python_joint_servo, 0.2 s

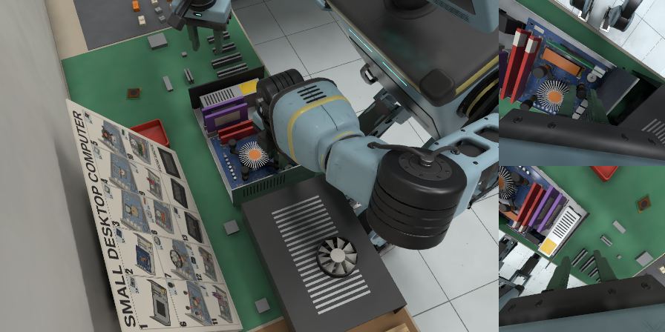R joints 150 64 -101 127 108 -94 18, 401 -278 956, -1 0 -100, 70 -71 -1, 43. L joints 144 11 -109 114 104 -69 105, 387 0 860, 0 0 -100, -16 99 0, 23. Torso joints 329. Base. Camera 668 400 1641, -24 -45 -86, -87 50 -2
right.servo_j([2.610, 1.108, -1.767, 2.209, 1.882, -1.633, 0.309])
right.gripper.move(0.043)
left.servo_j([2.506, 0.199, -1.908, 1.987, 1.822, -1.199, 1.839])
left.gripper.move(0.023)
torso.move(0.329)
base.move(0.000, 0.000, 0.000)

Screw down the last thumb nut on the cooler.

right.servo_j([2.607, 1.108, -1.769, 2.209, 1.879, -1.630, 0.309])
left.servo_j([2.548, 0.182, -1.952, 1.987, 1.854, -1.148, 2.348])
torso.move(0.330)
